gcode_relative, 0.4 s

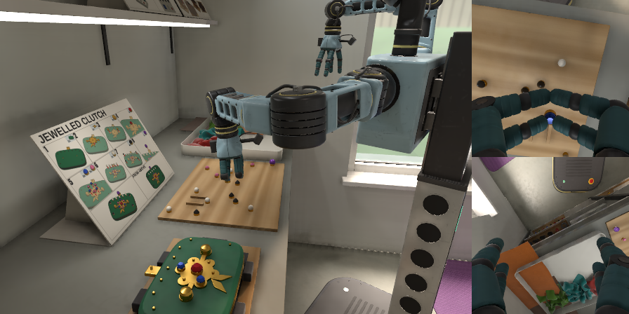R 365 -248 327, 0 0 -100, 0 100 0, 112, tips 19 -66 131, 19 66 131, -19 66 131, -19 -66 131. L 340 368 89, -11 -9 -99, -58 81 -1, 0, tips 19 6 108, 19 -7 108, -19 -10 110, -19 10 110. Base. Camera -167 1001 476, 58 -73 -36, -78 -62 0

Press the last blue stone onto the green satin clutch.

T1 G91 G1 X0.0 Y0.3 Z0.1
T2 G91 G1 X-32.3 Y51.7 Z6.6 A-0.1 B-0.1 C11.7 S0.0
